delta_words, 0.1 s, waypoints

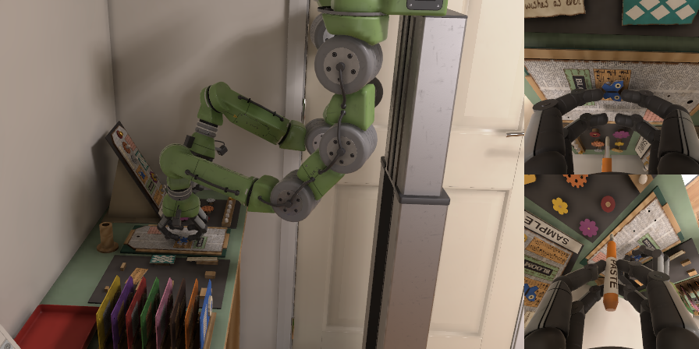R -191 601 1427, -31 91 -29, 68 0 -74, 10, tips 18 -13 146, 18 13 146, -18 6 143, -18 -5 143. L -190 709 1349, 1 95 31, -100 0 4, 21, tips 18 19 132, 18 -19 132, -18 -12 129, -18 12 129. Base. Camera 727, 1 37 93, 100 -2 0

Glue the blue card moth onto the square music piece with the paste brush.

R left 1 down 1 tipright 1 close 10t500515493i500478490m500486493r500514493 L left 2 down 4 tipnear 1 close 14t500497499i500505498m500500500r500500500 B500500500
